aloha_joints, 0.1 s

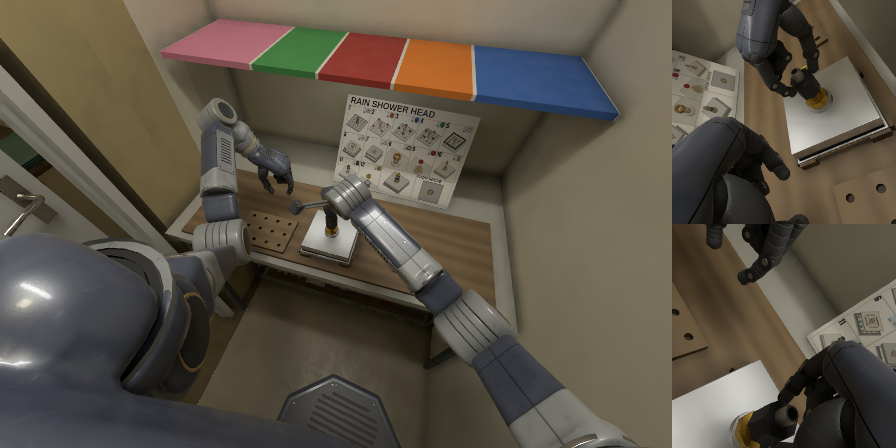R joints -25 52 -44 60 15 -66 30, 513 218 128, 3 1 -100, 82 57 3, 18, tips 15 25 124, 15 71 125, 7 45 64, -10 42 57, -22 42 52. L joints 34 54 -1 53 39 -112 -93, 528 385 155, 0 0 -100, -31 95 0, 20, tips 15 -22 124, 15 -72 125, 6 -43 74, -10 -40 66, -21 -39 60. Torso joints 655. Camera 103 31 689, 56 23 -80, 39 -92 0
[0.598, 0.935, -0.009, 0.918, 0.687, -1.961, -1.615, 0.21, 0.015, -0.022, 0.124, 0.015, -0.072, 0.125, 0.006, -0.043, 0.074, -0.010, -0.040, 0.066, -0.021, -0.039, 0.060, -0.433, 0.916, -0.770, 1.042, 0.266, -1.158, 0.517, 0.19, 0.015, 0.025, 0.124, 0.015, 0.071, 0.125, 0.007, 0.045, 0.064, -0.010, 0.042, 0.057, -0.022, 0.042, 0.052, 0.655]

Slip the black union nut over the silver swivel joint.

[0.598, 0.935, -0.009, 0.917, 0.687, -1.961, -1.616, 0.20, 0.015, -0.022, 0.124, 0.015, -0.071, 0.125, 0.006, -0.043, 0.074, -0.010, -0.040, 0.067, -0.021, -0.039, 0.059, -0.433, 0.916, -0.771, 1.040, 0.267, -1.158, 0.517, 0.21, 0.004, 0.024, 0.124, 0.025, 0.071, 0.125, 0.007, 0.045, 0.066, -0.010, 0.042, 0.058, -0.021, 0.041, 0.054, 0.655]
